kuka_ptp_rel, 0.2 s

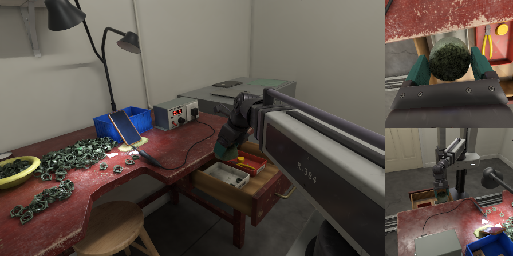R joints 38 28 28 16 -70 139, 488 -279 791, 43 0 -90, 1 -100 0, 76. Torso joints 486. Camera 73 287 1147, 66 -65 -37, -71 -70 -6

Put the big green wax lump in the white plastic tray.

GRIP(65.7)
SET_torso({t1 -1.3})
